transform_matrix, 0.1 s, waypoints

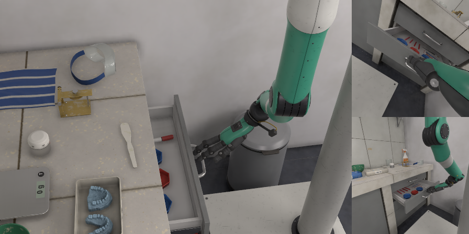R 143 -244 501, -1 0 -100, 100 0 -1, 36, tips 73 128 92, 38 177 120, 6 191 121. Camera 559 951 1927, -12 -70 -70, -99 16 1
matrix: -0.002 1.000 -0.012 0.143 1.000 0.002 0.001 -0.244 0.001 -0.012 -1.000 0.501; gripper: 0.036; thumb: 0.073 0.128 0.092; index: 0.038 0.177 0.120; middle: 0.006 0.191 0.121

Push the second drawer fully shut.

matrix: 0.000 1.000 0.007 0.166 1.000 0.000 0.000 -0.243 0.000 0.007 -1.000 0.502; gripper: 0.037; middle: 0.005 0.196 0.115
